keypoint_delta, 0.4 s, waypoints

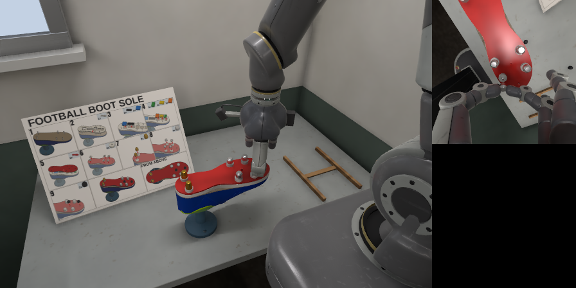R 95 458 541, -1 100 0, 17 0 98, 8, tips 0 -18 158, 30 95 176, 0 13 160, -30 95 176. Base. Camera 656, -1 59 81, 100 2 0

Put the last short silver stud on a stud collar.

R498501500502500508499500492t500504498i500501500m500493497r500500500 B500500500
